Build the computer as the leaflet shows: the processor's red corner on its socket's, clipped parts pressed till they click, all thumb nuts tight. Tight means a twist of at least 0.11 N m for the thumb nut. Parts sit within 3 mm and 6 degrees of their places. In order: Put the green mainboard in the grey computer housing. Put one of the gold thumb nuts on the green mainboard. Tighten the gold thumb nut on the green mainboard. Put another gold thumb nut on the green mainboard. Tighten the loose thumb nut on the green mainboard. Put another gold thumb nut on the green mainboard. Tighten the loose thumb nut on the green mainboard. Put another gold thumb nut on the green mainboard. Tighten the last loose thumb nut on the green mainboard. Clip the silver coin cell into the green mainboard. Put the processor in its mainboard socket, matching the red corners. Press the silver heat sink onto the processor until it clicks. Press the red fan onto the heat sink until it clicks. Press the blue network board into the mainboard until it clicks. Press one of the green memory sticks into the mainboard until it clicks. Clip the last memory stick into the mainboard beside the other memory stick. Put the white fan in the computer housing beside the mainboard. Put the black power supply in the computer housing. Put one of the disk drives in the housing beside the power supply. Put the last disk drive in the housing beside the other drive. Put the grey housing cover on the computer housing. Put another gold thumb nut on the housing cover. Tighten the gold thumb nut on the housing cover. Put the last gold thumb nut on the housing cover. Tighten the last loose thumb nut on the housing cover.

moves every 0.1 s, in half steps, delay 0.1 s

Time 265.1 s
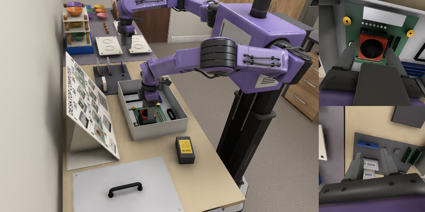C539 R462648561500600500571500430040e537588597 L500668448500600500470500595070e544567393

R481554508498394501500e486522491 L543424419500524500500e557452412
R480552507500386500500 L555438396500532500470e569462398
R480552507500386500500 L563456383500538497500e581478387
R479552508501390502500 L566468376500542497500e591486390
R481548508500408503500 L567474375499544498500e600498393
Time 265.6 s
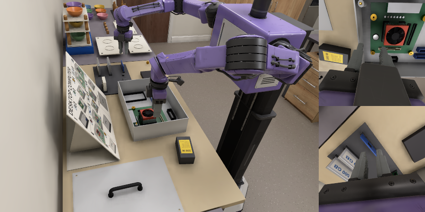C539 R458659563501600500600499499022e534592595 L510655428499600500491500600040e559560373

R486540508500430503500 L568474376499546498500e611504397
R492524506498458501500 L568474376499548498500e618514404
R495512504 L568474376499548498500e627520413
R497504500500494500500 L569474374499548498500e634530423
L567476375499544498500e640538433
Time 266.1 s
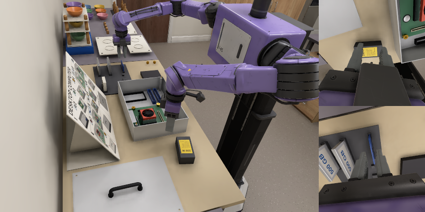C539 R456664564500600500595500530022e533594594 L522650406499600501520500598040e578561356

L565476379499540498500e637546447
L563478385499534498500
L552482405499528498500
L540486429499518498500
L524492458
